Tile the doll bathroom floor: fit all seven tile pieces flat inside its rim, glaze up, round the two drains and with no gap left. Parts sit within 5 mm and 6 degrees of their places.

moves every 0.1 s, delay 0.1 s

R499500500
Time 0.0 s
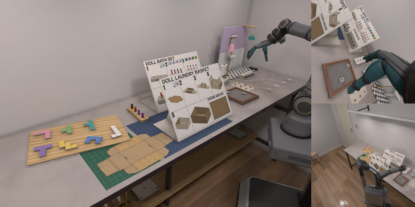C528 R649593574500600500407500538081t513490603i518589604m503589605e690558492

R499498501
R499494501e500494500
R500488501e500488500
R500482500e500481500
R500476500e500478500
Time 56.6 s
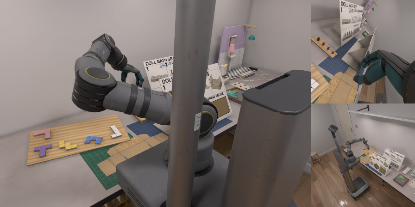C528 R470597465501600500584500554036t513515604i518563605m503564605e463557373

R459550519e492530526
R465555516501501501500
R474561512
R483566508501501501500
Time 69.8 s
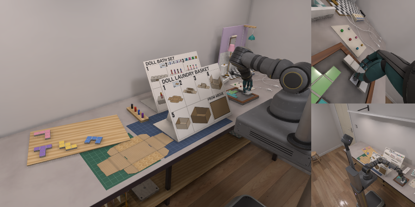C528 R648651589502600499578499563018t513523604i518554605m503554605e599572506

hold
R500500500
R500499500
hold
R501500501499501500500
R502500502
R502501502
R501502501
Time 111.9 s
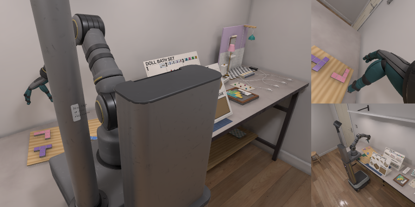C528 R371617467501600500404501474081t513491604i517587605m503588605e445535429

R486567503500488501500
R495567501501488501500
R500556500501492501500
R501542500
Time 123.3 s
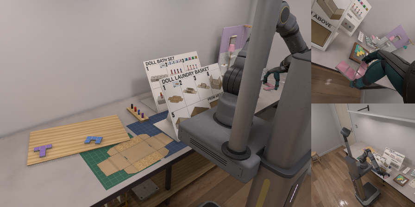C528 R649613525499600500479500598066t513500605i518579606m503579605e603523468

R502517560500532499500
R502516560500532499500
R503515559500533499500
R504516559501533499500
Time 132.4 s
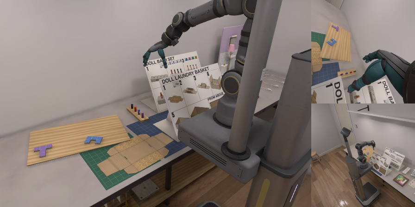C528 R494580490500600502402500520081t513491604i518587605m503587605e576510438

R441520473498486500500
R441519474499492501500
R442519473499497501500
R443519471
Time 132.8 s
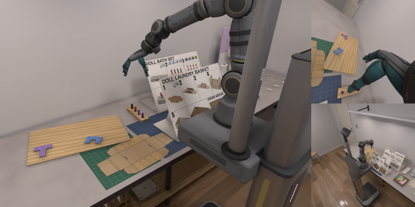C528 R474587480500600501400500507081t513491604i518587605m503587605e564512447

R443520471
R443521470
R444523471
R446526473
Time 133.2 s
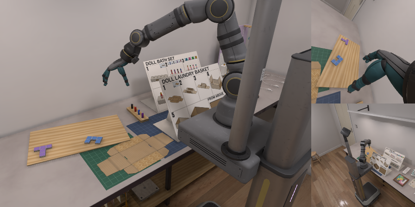C528 R453595469500600500400500507081t513491604i518587605m503587605e549517451

R449532475
R454539477
R462548481
R470555485
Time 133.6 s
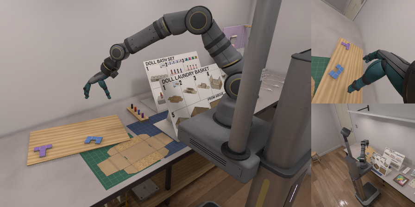C528 R436608459500600500400500507081t513491604i518587605m503587605e532528450

R481561491
R489565496
R495567500
R497567502
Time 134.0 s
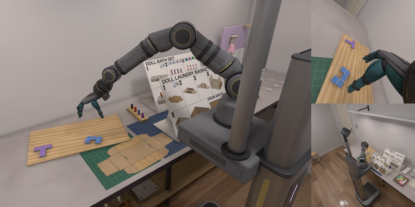C528 R431630457500600500400500507081t513491604i518587605m503587605e522540450

R499556502
R500543502
R500526501
R501515501
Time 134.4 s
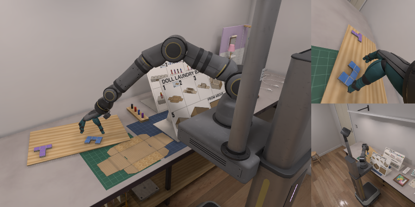C528 R430647457500600500400500507081t513491604i518587605m503587605e517551452

R500506500
R501502500
hold
R501500501
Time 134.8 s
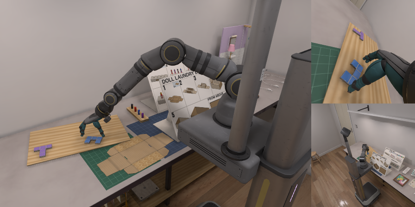C528 R430649457500600500400500507081t513491604i518587605m503587605e516552452

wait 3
R502509499500499500500
R502517498
R502518498
R501510499
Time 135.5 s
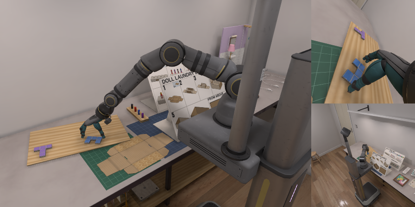C528 R430653456500600500400500506081t513491604i518587605m503587605e515555452

R501504500
hold
hold
R500499500t500506501i500496501m500497501
R500498500t500508501i500494501m500494501
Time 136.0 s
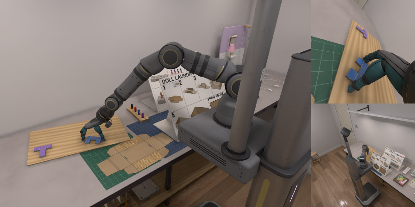C528 R430655456499600500400499506081t513492604i518587605m503587605e515556452

Rm500495500
Rt499505500i500496500m500496500
R501499501t499504500i500497500m500496500
Rt500499500i500497500m500495500
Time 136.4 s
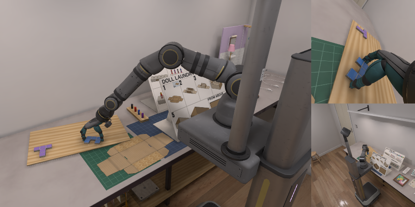C528 R430654456500600500400500506070t513499605i517581606m503582605e515556452

Ri500502500
Rt500501500i500501500m500501500
Rt500509501i500498500m500501500
Rt500514501i500493501m500499500
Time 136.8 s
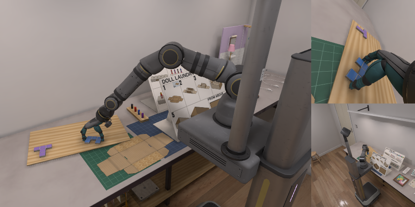C528 R430654456500600500400500506069t513499605i518581606m503581605e515555452

Rt500514501i500492501m500496500
R500498501t500512500m500495500
R501495501i500492501
R501490501
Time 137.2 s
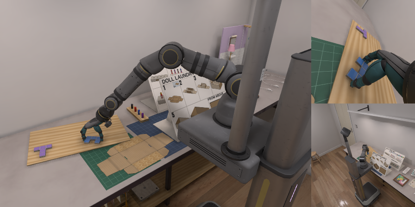C528 R430654456500600500400500506067t513502605i518580606m503581605e515555452

R501482500
R501473500
R500459500
R500447500
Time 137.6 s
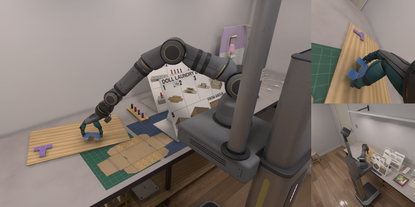C528 R430645456500600500400500506067t513501605i518580606m503581605e517549451

R500436500
R501430501
R503426502
R507425503
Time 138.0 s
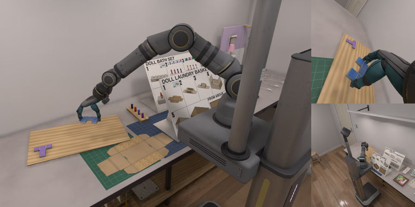C528 R430621456499600500400499506067t513501605i518580606m503581605e525536449

R516427508e530465495
R525430513
R537437519
R546444524
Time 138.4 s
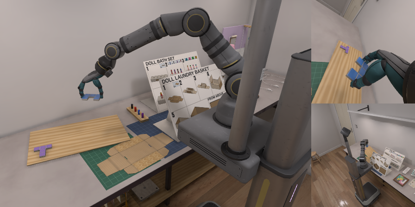C528 R438595460499600500400499506067t513501605i518580606m503581605e538523448

R552454528
R556461531
R560467532
R562469533
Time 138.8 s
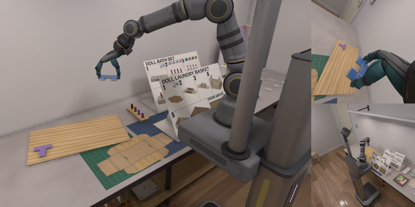C528 R458580470499600500400499506067t513501605i518580606m503581605e556513448

R562471534500504499500
R561471535500509499500
R561471535500515499500
R562470535499519499500
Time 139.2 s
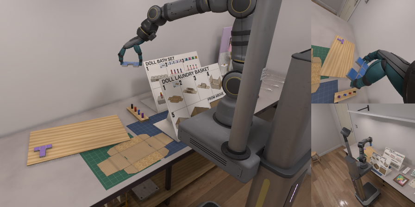C528 R480569483499600501401499516067t513501605i518580606m503581605e572510441

R563471534499521499500
R564471533500522499500
R563472532500522499500
R563472532500522499500
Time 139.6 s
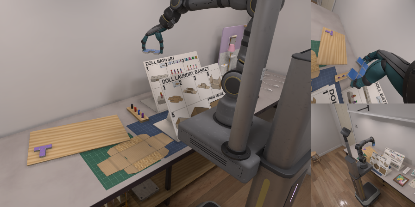C528 R503558494499600500409499541067t513501605i518580606m503581605e584510432

R563475533500522499500
R565479534500522499500
R566485536500522499500
R567490538500522499500
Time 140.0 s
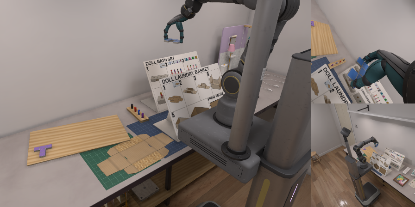C528 R526550506499600500423499564067t513501605i518580606m503581605e588512426

R566498538500523499500
R566505537500523499500
R565514535500522500500
R565520535500522500500
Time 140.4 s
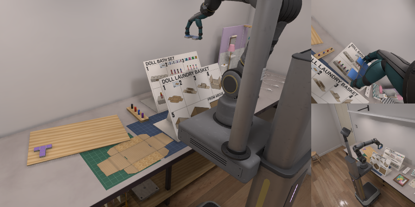C528 R549551519499600500444499583066t513502605i518580606m503581605e587512425

R564526535500522499500
R564529535500522499500
R563530535500522499500
R563530534500522499500
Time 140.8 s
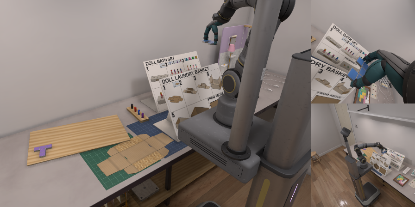C528 R572561531499600500468500595066t513502605i518580606m503581605e584511430

R563529535500522499500
R564529535500523499500
R564529535501523499500
R563529534501522499500
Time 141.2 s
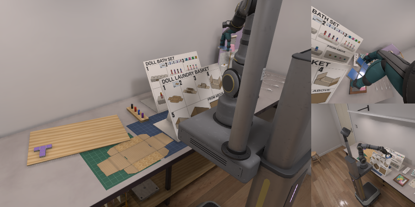C528 R594571544499600499495500600066t513502605i518580606m503581605e579510444

R563530533501522499500
R563531533500522499500
R562535532500523499500
R559540531500522499500
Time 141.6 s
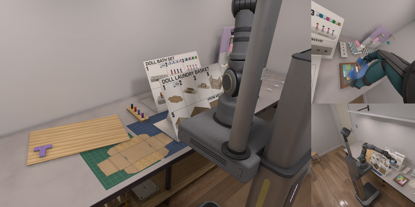C528 R617582555499600499523501597066t513502605i518580606m503581605e577515465

R552549527501522499500
R544557523501522498500
R533565517501522499500
R524571512500522499500
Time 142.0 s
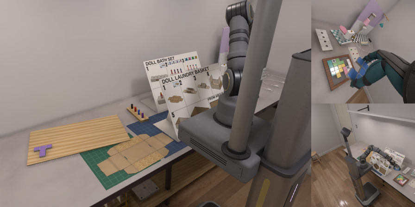C528 R633601564499600499548501588066t513502605i518580606m503581605e579526483

R514575507500522499500
R506576504500522499500
R500577502501522499500
R499575500501521499500
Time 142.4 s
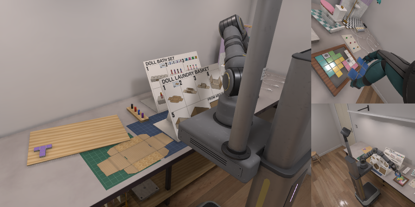C528 R637628566499600499570501571066t513502605i518580606m503581605e576542496

R499563499501515499500
R499546500
R499528500
R499517500
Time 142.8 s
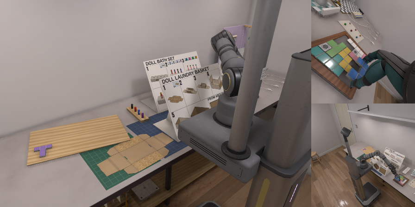C528 R637647566499600500579501561066t513502605i518580606m503581605e574555501

hold
R499504501
hold
hold
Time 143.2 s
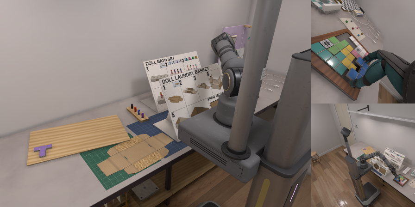C528 R637649566500600500579500561066t513502605i518580606m503581605e574557502

R499499500
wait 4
R498501501500500499500
R496502501500501497500
R495503502
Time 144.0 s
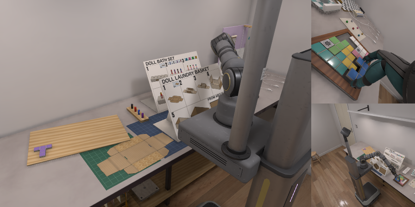C528 R636650567501600500579499561066t513502605i518580606m503581605e573558502

R497503501
hold
hold
R499500500
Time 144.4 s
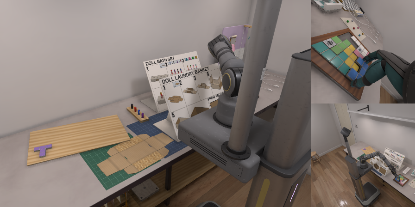C528 R635651567502600500580498561066t513502605i518580606m503581605e571559502

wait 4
R500499500
R500498500
R501498500500499500500
hold
R501501499
R500502499
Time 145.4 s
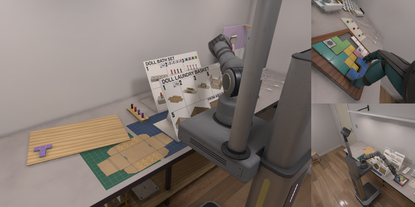C528 R635650567502600500579498561066t513502605i518580606m503581605e572559502

R500502500
R499501500
R499501500
hold
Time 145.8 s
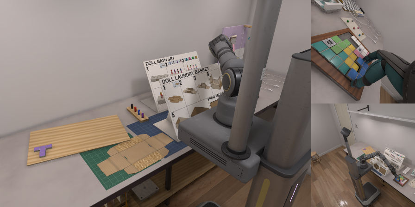C528 R635651567502600501579498561066t513502605i518580606m503581605e572559502

R499501500499500500500
hold
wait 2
R500500500t500507500i499495500m501497500
Rt500502500i500499500m500499500
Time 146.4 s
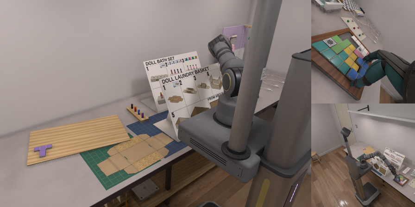C528 R635651567503600500579498561066t512502605i518580606m503581605e571559502

R500499500t500499500i500501500m500501500
Rt500499500i500502500m500502500
R500498500t500498500i500502500m500503500
Rt500498500i500502500m500503500
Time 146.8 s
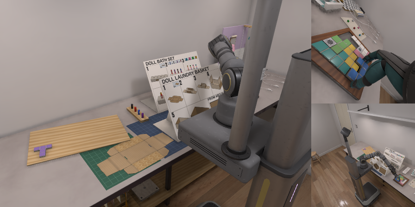C528 R635651567503600500579498561070t512500604i518582605m503582605e571559502

Rt500496500i500503500m500503500
Rt500495500i500502500
Rm500501500
hold
R499496500
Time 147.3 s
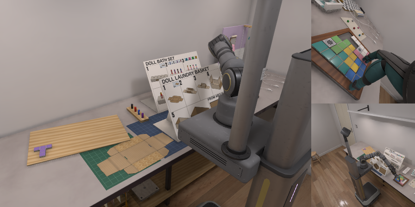C528 R635650567502600500579498561079t512494604i518585605m503585605e571559502

R499492500t501498499i500502499m500502500
R499485500
R501479497500499500500m500502500
R508473489500496500500t500498500
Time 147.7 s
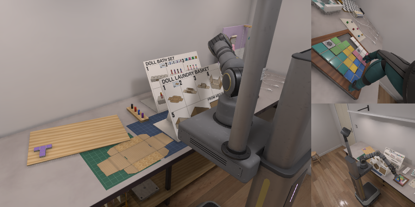C528 R635647566502600500579498561081t513493604i518586605m503587605e571556501

R517471479500493500500i500501500
R527474466500491501500
R533478457500490501500
R537482452500489501500
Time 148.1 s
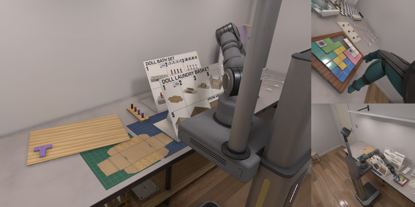C528 R642638558502600500573498568081t513491604i518588604m503587605e585539493

R538485450500489501500
R540486450500488501500
R540486452500489501500
R537486456500490501500
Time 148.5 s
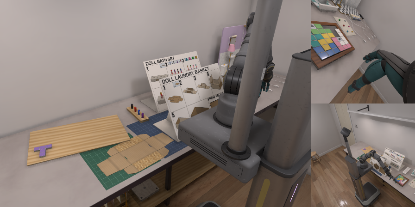C528 R657632540501600500563499578081t513491604i518588605m503587605e608530473

R530489462500492501500
R519493475500494501500
hold
hold
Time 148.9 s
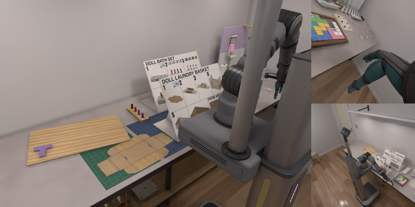C528 R667629528501600500555499583081t513491604i518588605m503587605e617529461

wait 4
R499500501
hold
R499500501
hold
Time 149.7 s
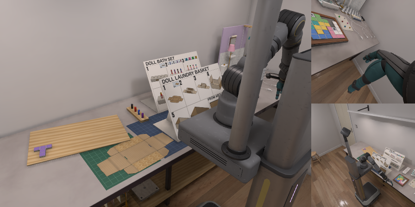C528 R667629528500600500555500583081t513491604i518588605m503587605e617529461

hold
B500502500
B500508500
B500517500
B500526500
